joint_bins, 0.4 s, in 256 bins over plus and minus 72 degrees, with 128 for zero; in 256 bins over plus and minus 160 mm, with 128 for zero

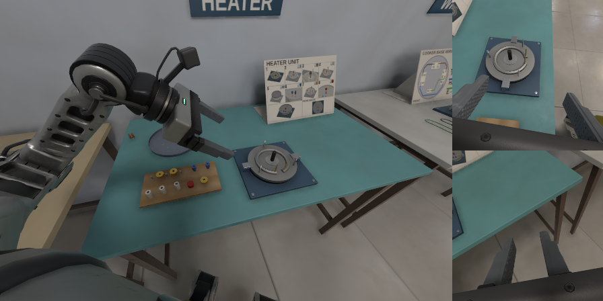R joints -36 53 59 124 -102 69 -6, 375 -458 992, 76 11 -64, 15 -99 0, 34. L joints 44 52 -23 140 -99 79 3, 368 108 1051, 42 -64 -65, -88 -45 -12, 101. Torso joints 379. Base. Head 17 44. Camera 119 24 1256, 69 21 -70, 29 -96 0

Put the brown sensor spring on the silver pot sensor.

128 128 128 128 128 128 128 78 102 154 149 119 136 120 128 206 128 128 128 128 128 128
